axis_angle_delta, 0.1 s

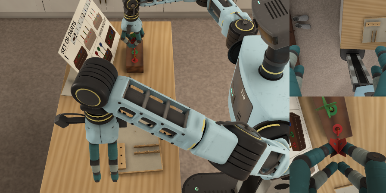R 453 -466 179, 0 0 -100, -96 27 0, 4, tips 18 -9 132, 19 11 132, -19 6 131, -19 -7 131. L 502 267 526, 0 0 -100, 0 -100 0, 112, tips 19 66 131, 19 -66 131, -19 -66 131, -19 66 131. Base. Camera 423 666 1194, -1 -63 -78, -100 3 -1

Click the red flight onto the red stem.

right position: 0.0 -0.2 -0.5; rotation: 0.66 -0.75 0.00 1.0; gripper: 0.0; thumb: 0.0 0.4 -0.1; index: 0.0 -0.7 -0.2; middle: 0.0 -0.3 -0.1; ring: 0.0 0.3 -0.1
left position: 0.0 0.0 0.0; rotation: -0.82 0.57 -0.02 0.1
base: 0.0 0.0 0.0
